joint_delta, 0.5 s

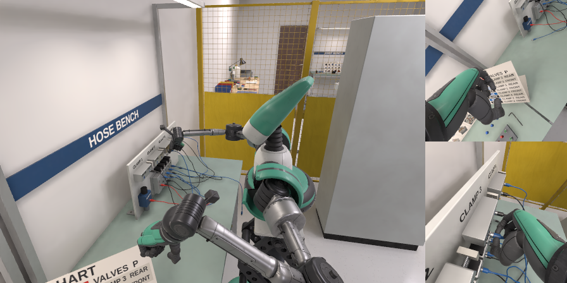R joints 78 52 -72 87 38 -97 133, 605 -387 227, 47 0 -88, -8 -100 -4, 0, tips 16 36 106, 19 56 107, 7 45 63, -10 43 56, -22 42 51. L joints 113 114 -75 111 -69 91 158, 290 480 381, 0 0 -100, -90 43 0, 10, tips 18 -29 106, 18 -65 107, 6 -43 74, -10 -40 65, -21 -39 59. Torso joints 337. Base. Camera 85 887 886, 18 -90 -40, -98 -19 -1

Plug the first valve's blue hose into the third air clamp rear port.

R514483484475502509501500t505518490i504482486m500500500r500500500l500500500 L498499495498498496498500t500501500i500500500m500500500r500500500l500500500 T502 B500500500
